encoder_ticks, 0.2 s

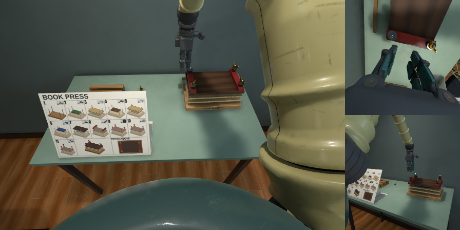R joints 138 -2 -6 95 7 -43 97, 802 -257 233, 0 -1 -100, -97 25 0, 36. Torso joints 681. Head -14 52. Camera 123 -20 723, 60 -15 -78, -25 -97 0
3613,2027,1985,3123,2127,1554,3147,36,681,1884,2636

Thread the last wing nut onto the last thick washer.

3606,2027,2012,3105,2101,1546,3091,36,681,1885,2636
